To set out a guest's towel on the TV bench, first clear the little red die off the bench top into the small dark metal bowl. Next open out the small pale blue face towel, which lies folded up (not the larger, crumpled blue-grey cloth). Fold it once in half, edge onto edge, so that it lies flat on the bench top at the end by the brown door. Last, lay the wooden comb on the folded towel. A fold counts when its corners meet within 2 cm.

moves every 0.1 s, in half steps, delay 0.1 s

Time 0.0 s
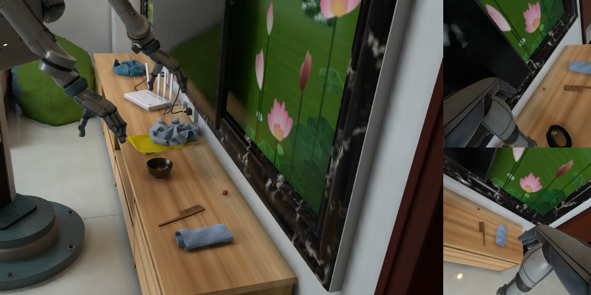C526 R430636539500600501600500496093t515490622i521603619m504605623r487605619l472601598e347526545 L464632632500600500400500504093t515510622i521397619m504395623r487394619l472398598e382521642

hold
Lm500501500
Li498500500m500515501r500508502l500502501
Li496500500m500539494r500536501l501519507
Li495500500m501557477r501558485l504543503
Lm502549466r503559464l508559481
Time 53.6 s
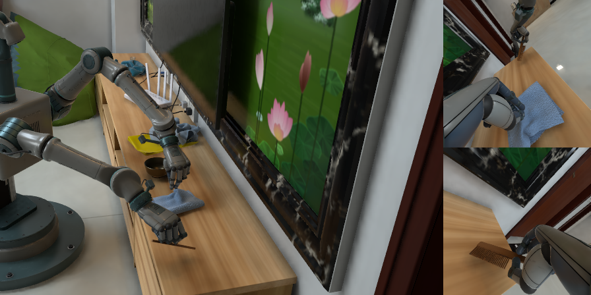C526 R483701506527595485583469453000t518536605i519558604m507532570r492529564l483530557e367646543 L475705592505599491450510586000t516457622i524449620m506450622r492470572l483469565e398620657

L495506515504500502500t499518500i502482503m500483501r499499503
L495508515504500502500t499520500i500482502m500481500r499499503l500500502
L497512514504500502500i499487501m500486500r500499503l500499502
L496514509t501506500l500499502e499500494
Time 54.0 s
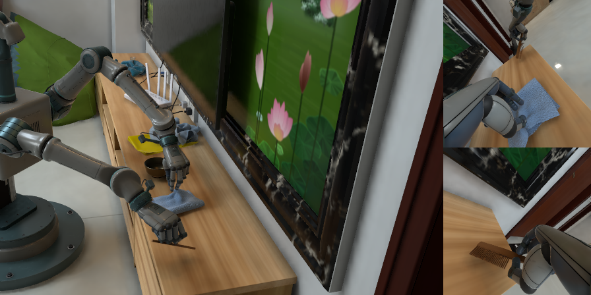C526 R483701506527595485583469453000t518536605i519558604m507532570r492529564l483530557e367646543 L474706596503600494450507586029t514475622i525431623m506431623r491469575l482469566e397619657

L497518507t501502500r500500502l500499502e502502496
L499520506l500500503e507506500
L499522503e509508504
L501522502e509508504
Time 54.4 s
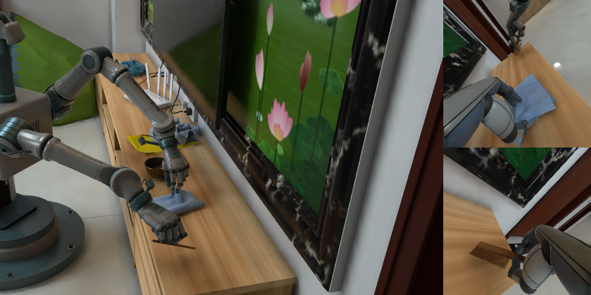C526 R483701506527595485583469453000t518536605i519558604m507532570r492529564l483530557e367646543 L473711597503600494450506586037t515479622i524427623m506426623r491469578l482468569e398620657

L500520500502500499500e511508503
L500520500e509508504
L500512500e506506501
hold
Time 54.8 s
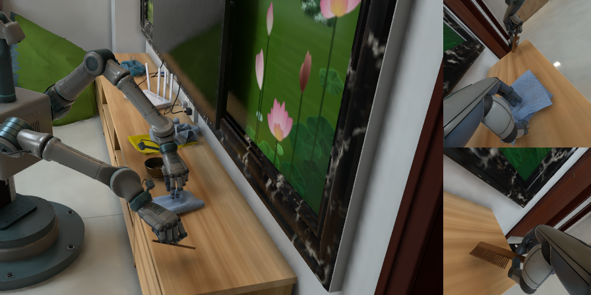C526 R483701506527595485583469453000t518536605i519558604m507532570r492529564l483530557e367646543 L473715597503600495450506586038t515479622i524427623m506426623r491469578l482468570e400622658

hold
hold
Lt500495500i500509499m500506499
L501500497i500510499
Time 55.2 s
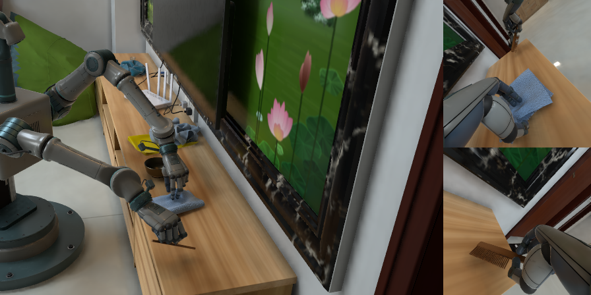C526 R483701506527595485583469453000t518536605i519558604m507532570r492529564l483530557e367646543 L473715597503600495450506586037t515479622i524427623m506426623r491469578l482468570e400622658

Lt500495500m500505500
L501500497t500496500i500504500m500504500
L502500499t500496500i500503500m500504500
L502502499t500496500i500503500m500505500
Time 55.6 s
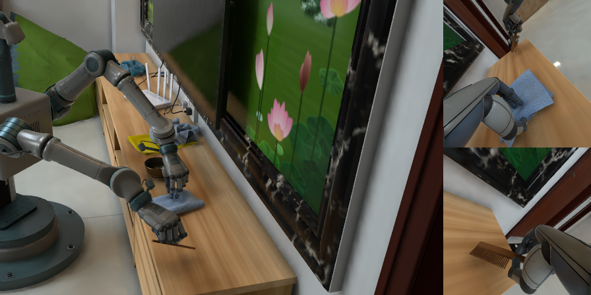C526 R483701506527595485583469453000t518536605i519558604m507532570r492529564l483530557e367646543 L474715597503600495450506586022t515472622i524437623m506433623r491469578l482468570e400622657

L502502499t500496500i500504499m500504500
L501500497t500496500i500504499m500504500
L501500497t500496500m500505500
L502502496t500496500i500499500m500505500
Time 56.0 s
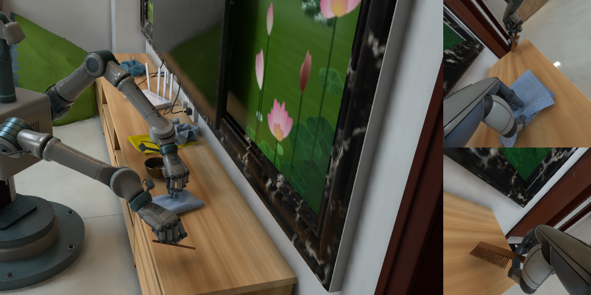C526 R483701506527595485583469453000t518536605i519558604m507532570r492529564l483530557e367646543 L474715596503600495450506586013t515468622i524442622m506438623r491469578l482468570e400623657

Lt500495500m500505500
L502500499m500505500
Lt499495500m500506500
Lt499495500i500495501m500506500
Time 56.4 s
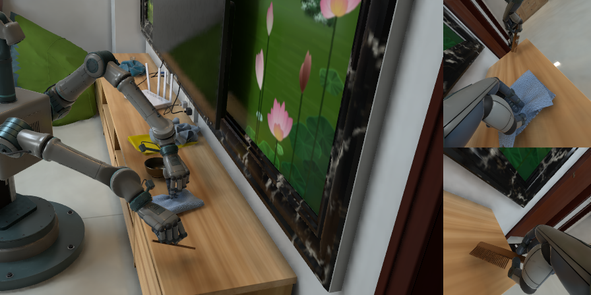C526 R483701506527595485583469453000t518536605i519558604m507532570r492529564l483530557e367646543 L474715596503600495450506586007t516464622i524441622m506444623r491469578l482468570e401623656

Lt500494499m500506499
Lt500493499m500507499
Lt500493499
Lt500494498i500501500m499505498
